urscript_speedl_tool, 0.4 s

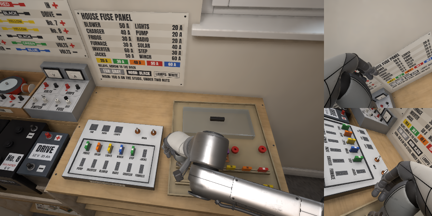R 24 608 294, 0 100 -1, -56 1 83, 27, tips 15 29 134, 25 72 136, 7 72 135, -11 44 71. L -245 91 437, 0 100 0, -2 0 -100, 104, tips 9 10 133, 25 -112 135, 7 -113 135, -11 -113 131. Base. Camera 711, -2 76 65, 100 3 0

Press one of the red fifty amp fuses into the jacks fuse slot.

speedl(in_tool([-0.067, -0.096, 0.003, -0.01, 0.00, 0.64]), a=5) # right
rq_move(188) # right
set_thumb([0.000, 0.000, 0.000]) # right
set_index([0.000, 0.000, 0.000]) # right
set_middle([0.000, 0.000, 0.000]) # right
set_ring([0.000, 0.000, 0.000]) # right
speedl(in_tool([0.001, 0.000, 0.000, 0.00, 0.00, 0.00]), a=5) # left
rq_move(0) # left
set_thumb([0.000, 0.000, 0.000]) # left
set_index([0.000, 0.000, 0.000]) # left
set_middle([0.000, 0.000, 0.000]) # left
set_ring([0.000, 0.000, 0.000]) # left
set_base([0.000, 0.000, 0.000])
